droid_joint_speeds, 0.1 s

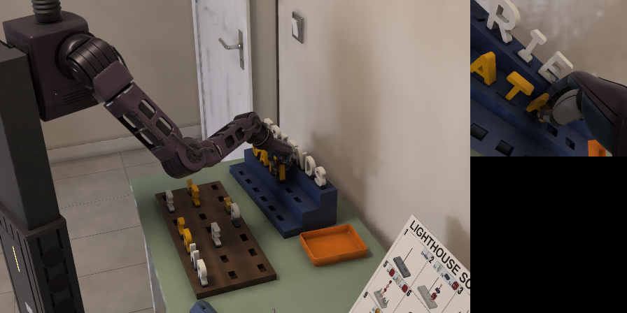R joints 23 27 -25 79 8 -59 40, 564 -253 119, 5 -1 -100, 95 -29 5, 8, tips 13 28 105, 20 48 105, 4 48 105, -9 36 47, -18 35 43. Torso joints 808. Base. Camera -541 -1447 1063, 54 69 -48, 77 -64 -4

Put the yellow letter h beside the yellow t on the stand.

[0.02, -0.04, -0.01, -0.12, -0.03, 0.09, 0.00, 1.00, 0.000, 0.000, 0.000, 0.000, 0.000, 0.000, -0.007, 0.010, 0.010, 0.000, 0.000, 0.000, 0.000, 0.000, 0.000, 0.000, 0.000, 0.000, 0.00]
